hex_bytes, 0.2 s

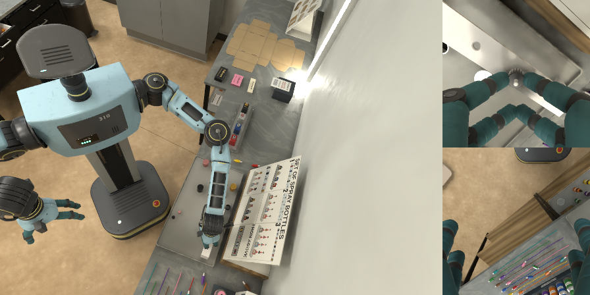R -370 800 188, 0 100 0, 85 0 52, 112, tips 19 -66 131, 19 66 131, -19 66 131, -19 -66 131. L 86 1110 223, 0 100 0, 29 0 -96, 11, tips 19 13 130, 19 -14 130, -19 -6 127, -19 6 127. Base. Camera 1198, 11 86 50, 99 -13 0

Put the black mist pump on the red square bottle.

8008008008008008000008008008008008008008008008008008008008057FD6A8800800800FFF8007F07FF80080D7FC80081480B800800800800800800
